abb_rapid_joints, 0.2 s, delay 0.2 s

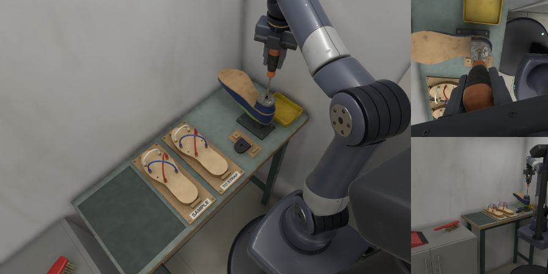R joints 29 11 65 0 104 41, 387 -181 327, 1 0 -100, -94 -34 -1, 29. Torso joints 427. Base. Camera 56 363 884, 43 -35 -83, -70 -71 -7
MoveAbsJ [29.1,10.8,64.7,0.2,104.1,41.4], vmax, fine, tool0;
g_MoveTo 29.2;
Set_torso [427.1];
Set_base [0.0,0.0,0.0];

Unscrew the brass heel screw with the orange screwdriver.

MoveAbsJ [28.7,10.5,65.7,-0.1,103.2,17.3], vmax, fine, tool0;
g_MoveTo 0.0;
